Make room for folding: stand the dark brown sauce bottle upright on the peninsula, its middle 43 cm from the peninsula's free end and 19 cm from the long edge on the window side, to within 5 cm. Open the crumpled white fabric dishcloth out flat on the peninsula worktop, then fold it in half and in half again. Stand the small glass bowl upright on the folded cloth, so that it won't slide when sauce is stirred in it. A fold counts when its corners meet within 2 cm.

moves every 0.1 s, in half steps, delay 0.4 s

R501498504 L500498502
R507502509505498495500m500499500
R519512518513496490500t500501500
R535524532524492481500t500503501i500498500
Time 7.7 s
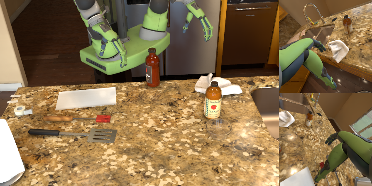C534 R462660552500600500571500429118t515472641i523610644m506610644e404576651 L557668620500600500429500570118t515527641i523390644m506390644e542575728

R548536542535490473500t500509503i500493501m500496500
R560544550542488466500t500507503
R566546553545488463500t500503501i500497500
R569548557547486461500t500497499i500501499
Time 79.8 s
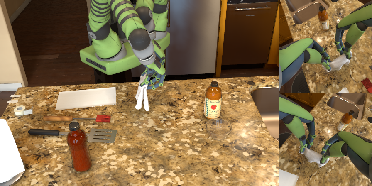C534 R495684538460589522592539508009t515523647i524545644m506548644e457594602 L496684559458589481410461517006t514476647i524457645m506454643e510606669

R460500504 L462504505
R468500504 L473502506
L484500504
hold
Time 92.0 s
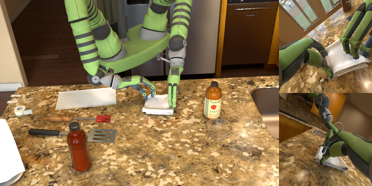C534 R497713560559581507581443486024t515522647i523560644m506561644e424599592 L525715551499600490510510599066t515499645i523419644m507418644e547618665

Lt500503499
hold
R501500504500502500500 L501490504i499500500
R500500502502504498500 L501478506498498500500
R498498502503504495500 L497466510495496507500t500503499
R498498502503506494500 L494460517492494515500
R496500503505506493500 L489460526487492526500t500501500
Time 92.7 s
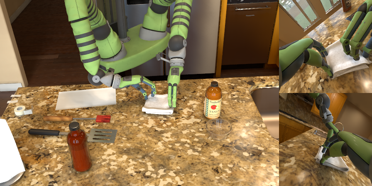C534 R497713561559581508581443486024t515521647i523560644m506561644e424599593 L525715551499600490510510599065t515499645i524419644m507418644e547618665

R498500502505508491500 L489464534484490532500
R496500503505508491500t501499500 L487468540481488537500
R498500500505508491500 L484472543480488541500t500499500
R496498501505508491500 L481480541480488541500
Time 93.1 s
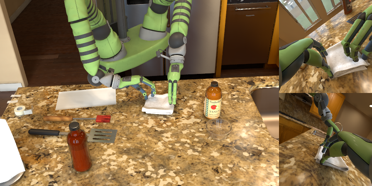C534 R497713561560579507579441484025t515521647i523560644m506561644e424599592 L524711552495599488508512599066t515500645i523419644m507418644e547615667

R498500500505508491500 L479490535481488541500e504482518
R498500502505508491500 L474504528481488541500e498498502
R498500502507508491500t500499500 L471518520480488543500
R498500502507508493500 L470530516480488541500
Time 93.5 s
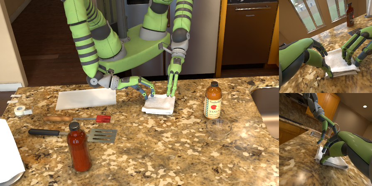C534 R497713561564576507575438478024t515521647i523560644m506561644e423601591 L521705557476594477498524597067t515501645i523419644m507418644e550607674

R498500502505508493500 L469532512481488539500
R498498502503508494500t499499500 L473530510484490532500
R498498502503506494500e505506491 L477522507487492526500
R498498502 L485514506492494517500
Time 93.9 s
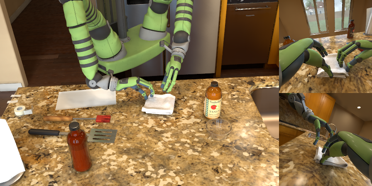C534 R497713560569572506570435471024t515521647i523560644m506561644e422603589 L514705561454580462482534592066t515499645i523419644m507418644e550607675

hold
hold
hold
L498504498
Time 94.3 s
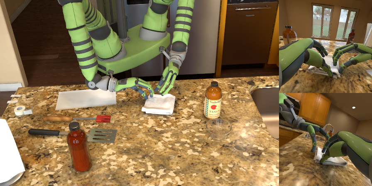C534 R497713560572570505567433467024t515521647i523560644m506561644e422604588 L510709562443567453471537588066t515499645i523419644m507418644e552612672

L497510494
Rt500499499 L495516491
L492518489
L492516489
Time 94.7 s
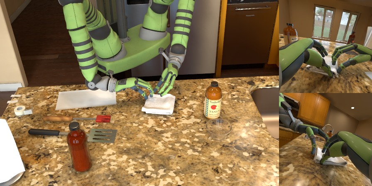C534 R497713560572569505566433467025t515521647i523560644m506561644e422604588 L509709562442564451468537587066t515499645i523419644m507418644e552613671

L495514493
L495508497
L494502497
Rt499497500 L490500497t499501500
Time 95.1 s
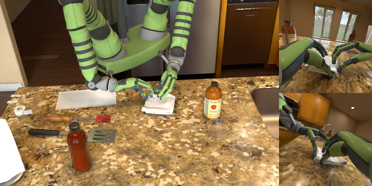C534 R496713560572569505566433467023t515523647i523560644m506561644e422604588 L508712560441565451468537587066t515499645i523419644m507418644e552616669

Rt499496500 L486500498
L486500498
L486500500
hold
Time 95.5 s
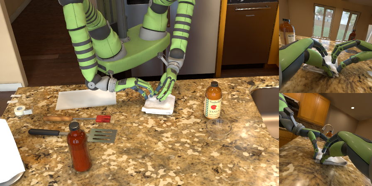C534 R496713560572569505566433467023t515523647i523560644m506561644e422604588 L507714559441564451468537587065t516499645i523419644m507418644e551617667

hold
L496500503t499501499
Rt500499499
hold
